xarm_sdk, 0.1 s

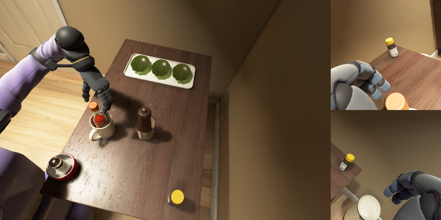R 413 21 334, 0 0 -100, 100 0 0, 83, tips 17 -11 104, 26 92 107, 7 92 107. L 394 407 185, -8 -30 -95, -97 26 0, 64, tips 17 0 106, 26 -80 107, 7 -80 107. Camera 647 126 669, -4 54 -84, 98 20 8
right.set_servo_cartesian([413.1, 20.7, 333.8, -179.9, 0.1, 90.0])
right.set_gripper_position(850)
right.move_thumb(16.7, -10.8, 104.2)
right.move_index(26.3, 91.8, 106.6)
right.move_middle(7.2, 91.8, 106.6)
left.set_servo_cartesian([393.8, 407.1, 185.0, 179.9, -18.0, -105.1])
left.set_gripper_position(660)
left.move_thumb(16.9, -0.1, 106.3)
left.move_index(26.3, -79.9, 107.1)
left.move_middle(7.2, -79.9, 107.1)

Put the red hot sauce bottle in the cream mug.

right.set_servo_cartesian([413.2, 20.5, 333.7, -179.9, 0.1, 90.0])
left.set_servo_cartesian([384.6, 403.8, 227.2, 179.9, -18.0, -105.1])
left.set_gripper_position(850)
left.move_thumb(16.9, 11.4, 104.4)
left.move_index(26.3, -92.3, 106.7)
left.move_middle(7.2, -91.3, 106.7)
